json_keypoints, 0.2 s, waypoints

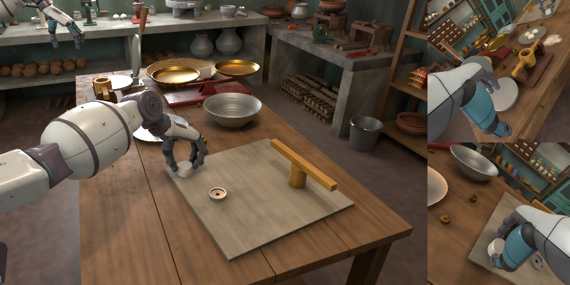R 422 -732 825, 0 0 -100, 80 -60 0, 39, tips 22 28 153, 30 86 155, 5 87 155. L 825 98 1002, 0 0 -100, -31 95 0, 90, tips 21 -3 153, 30 -113 155, 6 -113 155. Base. Camera -286 -1153 1397, 78 35 -52, 41 -91 0
{"right": {"points": [422.1, -732.0, 945.5, 399.0, -714.2, 825.4, 445.9, -749.3, 825.5], "thumb": [21.6, 27.9, 153.2], "index": [29.9, 86.4, 154.9], "middle": [5.4, 87.5, 154.7]}, "left": {"points": [824.6, 98.6, 1121.6, 807.5, 150.2, 1001.4, 841.9, 46.1, 1001.8], "thumb": [21.1, -2.8, 153.3], "index": [30.2, -112.9, 154.8], "middle": [6.0, -112.8, 154.5]}, "base": [0.0, 0.0, 0.000]}

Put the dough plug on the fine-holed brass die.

{"right": {"points": [423.1, -731.6, 955.5, 405.9, -718.2, 835.4, 440.8, -744.4, 835.5], "thumb": [22.4, 37.9, 151.3], "index": [29.7, 79.9, 153.8], "middle": [5.6, 83.2, 153.7]}, "left": {"points": [824.7, 98.4, 1121.6, 807.5, 150.3, 1001.4, 842.0, 45.7, 1001.8], "index": [30.2, -112.7, 154.8], "middle": [6.1, -113.3, 154.5]}}
